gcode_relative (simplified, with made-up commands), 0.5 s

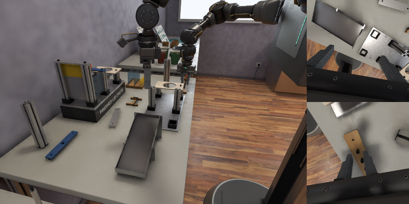R 511 -367 859, 0 0 -100, 99 -11 0, 26. L 586 165 1067, 0 0 -100, 30 -95 0, 110. Base. Camera 385 748 1301, 26 -84 -47, -95 -30 1

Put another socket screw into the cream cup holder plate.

T1 G91 G1 X0.4 Y-0.2 Z-9.8
